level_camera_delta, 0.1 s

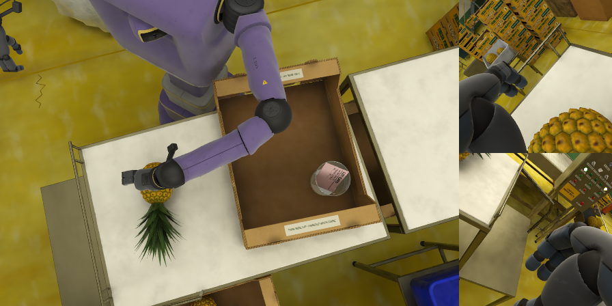R -630 995 470, 0 100 0, -1 0 -100, 34, tips 17 15 106, 26 65 107, 7 65 107. L -242 1080 124, 0 100 -1, 100 0 8, 83, tips 17 30 90, 26 -113 92, 7 -113 92. Camera 1228, 0 98 18, 100 0 0

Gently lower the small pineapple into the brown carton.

R500500500500500500501t500500500i500501500m500500500 L500512499t500500500i500500500m500499500
